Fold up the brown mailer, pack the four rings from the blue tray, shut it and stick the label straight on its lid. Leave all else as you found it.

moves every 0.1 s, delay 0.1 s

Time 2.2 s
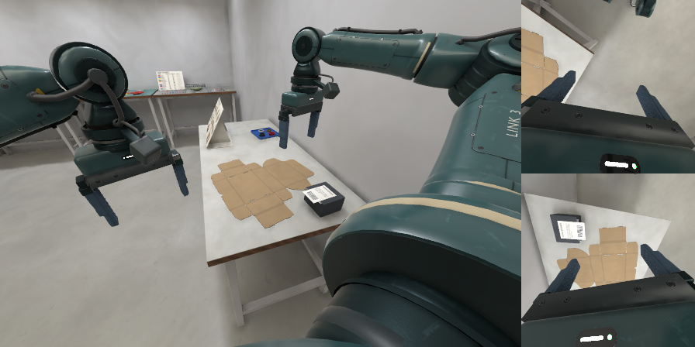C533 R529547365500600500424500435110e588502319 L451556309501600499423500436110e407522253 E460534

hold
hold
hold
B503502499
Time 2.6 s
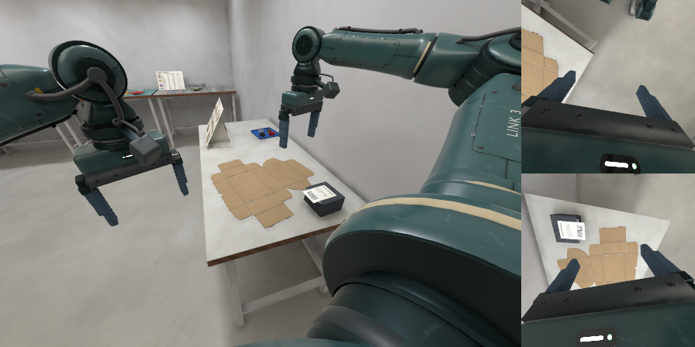C533 R529547365500600500424500435110e588502319 L451556309501600499423500436110e407522253 E460534

B513507498
B525515496
B537522494
B546528492
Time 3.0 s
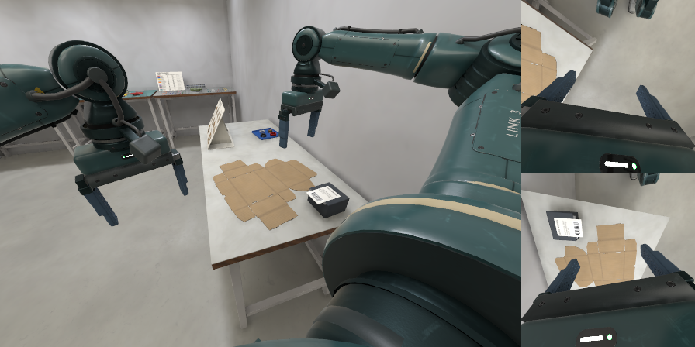C533 R529547365500600500424500435110e589502319 L451556309500600499423500436110e408522252 E460534

B553531492
B555532491
B553531491
B548529492
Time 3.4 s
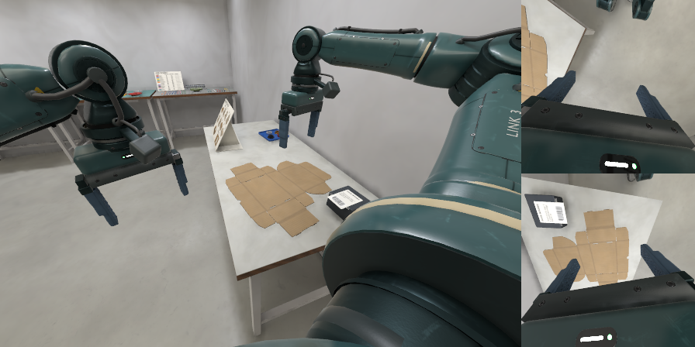C533 R529547365500600500424500435110e588502319 L451556309501600499423500436110e407522253 E460534

B541524493
B530518495
B518510497
hold
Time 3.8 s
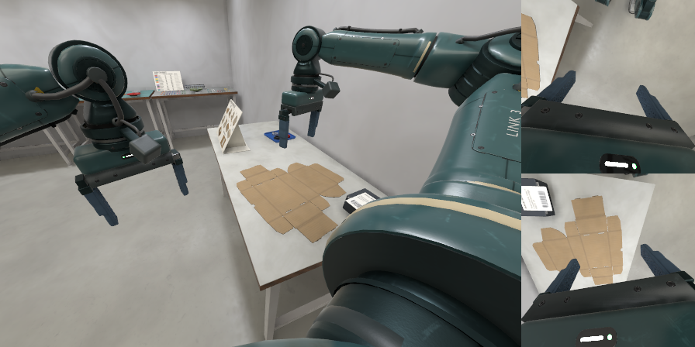C533 R529547365501600500424500435110e589501318 L451556309501600499423500436110e408522252 E460534

hold
hold
hold
hold
